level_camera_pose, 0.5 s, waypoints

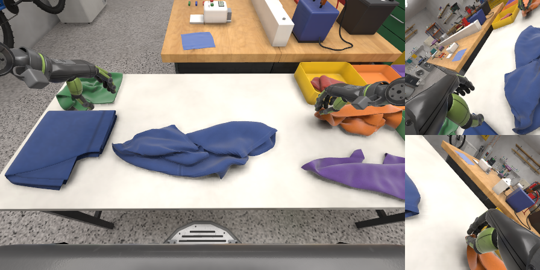R 422 449 423, -4 99 11, -34 -11 93, 2, tips 16 39 123, 21 55 125, 4 57 125, -12 52 121, -28 54 109. L -294 343 374, 6 100 8, -57 9 -82, 60, tips 15 -9 124, 21 -84 125, 4 -84 125, -13 -85 122, -27 -86 110. Base. Head 0 55. Camera 541, 0 82 57, 100 0 0
R606612356496599511466489593002t500500500i500500500m500500500r500500500l500500500 L426586344506600508443509418060t500500500i500500500m500500500r500500500l500500500 B500500500 E500500

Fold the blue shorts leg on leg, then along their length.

R593626355499600501466499594000t500508497i499497498m501498499 L426586344506600508443510418060t500501500
